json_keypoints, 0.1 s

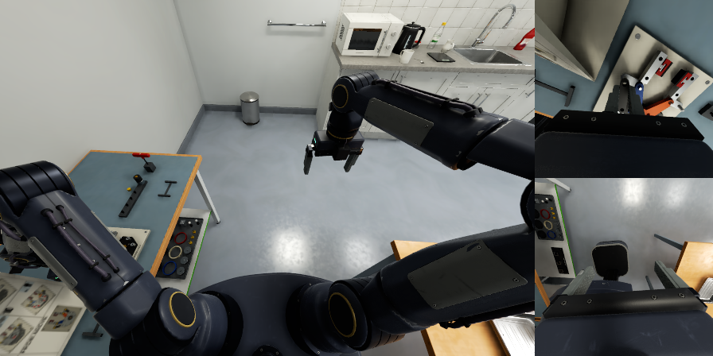R 394 -206 370, 0 0 -100, 0 -100 0, 110. L 269 613 54, 0 0 -100, 97 26 0, 15. Base. Camera 48 -5 775, 62 -5 -78, -8 -100 0
{"right": {"points": [394.4, -206.2, 490.3, 394.3, -141.3, 370.3, 394.2, -271.3, 370.4]}, "left": {"points": [268.5, 612.9, 174.4, 285.8, 617.5, 54.5, 251.8, 608.3, 54.4]}, "base": [0.0, 0.0, 0.000]}

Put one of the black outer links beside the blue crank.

{"right": {"points": [394.5, -206.0, 490.3, 394.4, -141.1, 370.3, 394.2, -271.1, 370.4]}, "left": {"points": [270.5, 613.5, 169.4, 280.4, 616.1, 49.5, 261.1, 610.9, 49.4]}}
